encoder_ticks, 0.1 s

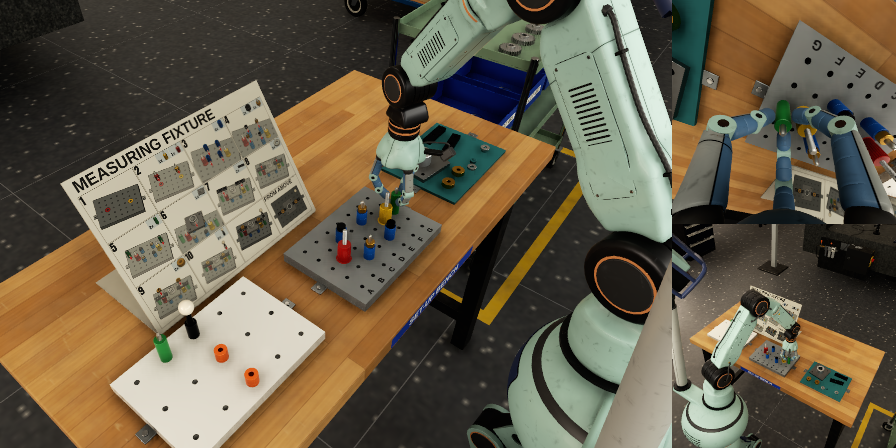R joints 16 26 110 4 37 -107, 434 -128 913, 0 1 -100, 4 100 1, 23, tips 0 -20 146, 17 9 146, -17 9 146. Torso joints 280. Base. Camera 4 610 1619, 45 -57 -69, -78 -63 1
2231,2344,3298,2094,2468,833,23,0,-20,146,17,9,146,-17,9,146,280,0,0,2048

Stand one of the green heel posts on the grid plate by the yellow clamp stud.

2217,2303,3293,2087,2514,855,34,0,-25,146,22,12,146,-22,12,147,281,0,0,2048
